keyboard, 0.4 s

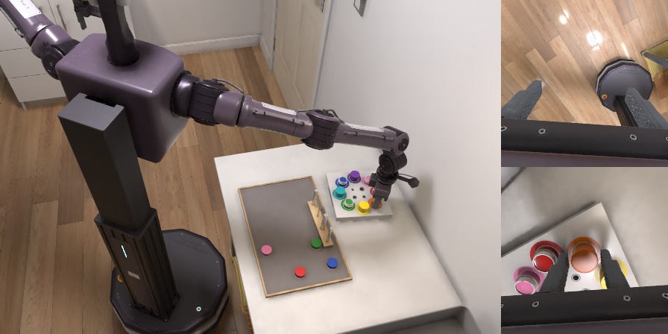R 457 1253 896, 0 100 0, -32 0 -95, 41. L -553 959 1447, 0 100 0, 92 0 -38, 110. Base. Camera 1302, 1 77 64, 100 -2 0

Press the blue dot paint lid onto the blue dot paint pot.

L> a1
